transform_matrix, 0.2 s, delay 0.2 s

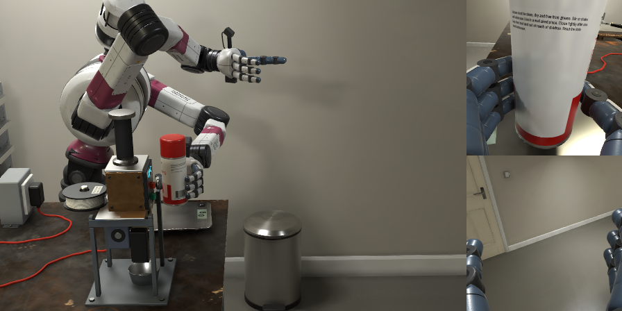R 614 -227 360, 88 -48 0, -48 -88 0, 126, tips 0 -76 145, 23 74 146, 0 74 146, -23 74 147. L 369 -404 87, -17 -99 0, -99 17 0, 58, tips 0 41 145, 23 -34 147, 0 -34 147, -23 -34 147. Camera 564 -2130 761, -2 95 -33, 100 2 -2
right matrix: 0.001 -0.483 0.876 0.614 -0.001 -0.876 -0.483 -0.227 1.000 -0.001 -0.002 0.360; gripper: 0.126; thumb: 0.000 -0.076 0.145; index: 0.023 0.074 0.146; middle: 0.000 0.074 0.146; ring: -0.023 0.074 0.147
left matrix: 0.003 -0.985 -0.172 0.369 -0.002 0.172 -0.985 -0.404 1.000 0.004 -0.002 0.087; gripper: 0.058; thumb: 0.000 0.041 0.145; index: 0.023 -0.034 0.147; middle: 0.000 -0.034 0.147; ring: -0.023 -0.034 0.147

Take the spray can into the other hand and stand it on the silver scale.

right matrix: 0.000 -0.482 0.876 0.614 -0.001 -0.876 -0.482 -0.227 1.000 -0.001 -0.001 0.360; thumb: 0.000 -0.075 0.145
left matrix: 0.003 -0.985 -0.171 0.357 -0.001 0.171 -0.985 -0.412 1.000 0.003 -0.001 0.082; gripper: 0.043; thumb: 0.000 0.011 0.138; index: 0.023 -0.018 0.144; middle: 0.000 -0.018 0.144; ring: -0.023 -0.018 0.144
